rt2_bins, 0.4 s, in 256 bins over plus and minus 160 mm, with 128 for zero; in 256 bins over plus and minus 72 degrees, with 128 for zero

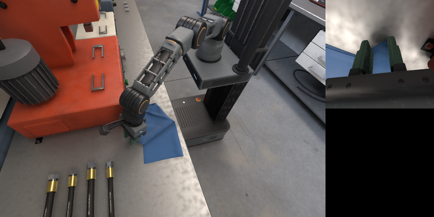R 574 437 25, 21 12 -97, 47 -88 0, 28. Camera 525 728 578, -15 -58 -80, -97 24 1

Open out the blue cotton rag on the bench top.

0 128 128 125 128 128 128 179
